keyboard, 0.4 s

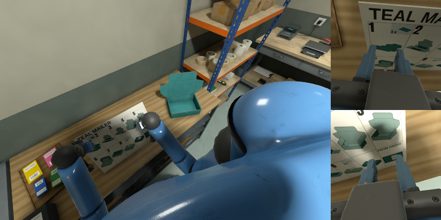R -118 636 364, -26 86 43, 86 0 51, 36. L -404 634 216, -26 87 43, 86 0 51, 36. Base. Camera 872, 0 81 59, 100 0 0

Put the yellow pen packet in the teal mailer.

B -12 98 0.7
